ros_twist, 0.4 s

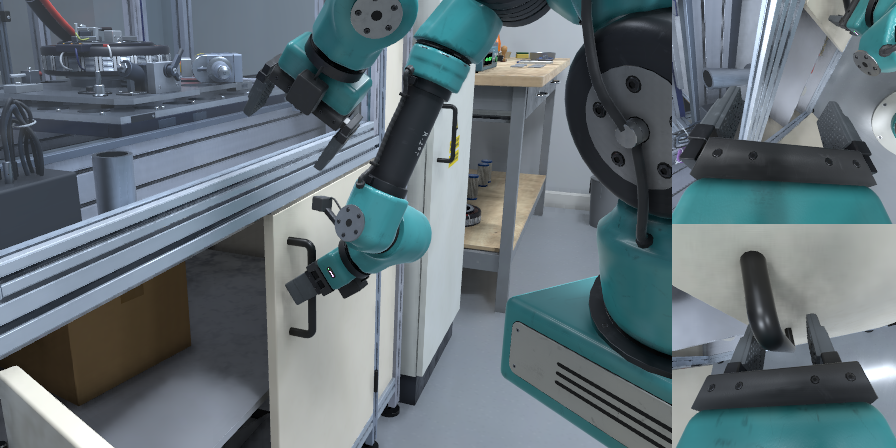R 634 200 214, 67 46 -59, 57 -82 0, 52. L 461 298 496, 60 21 -77, -53 -62 -58, 94. Camera -223 601 607, 84 -45 -29, -47 -88 0

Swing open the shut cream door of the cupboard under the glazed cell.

right_twist: {linear: {x: -0.001, y: 0.002, z: -0.001}, angular: {x: 0.00, y: 0.00, z: 0.00}}
right_gripper: {position: 0.008}
left_twist: {linear: {x: 0.000, y: 0.000, z: 0.000}, angular: {x: 0.00, y: 0.00, z: 0.00}}
left_gripper: {position: 0.094}
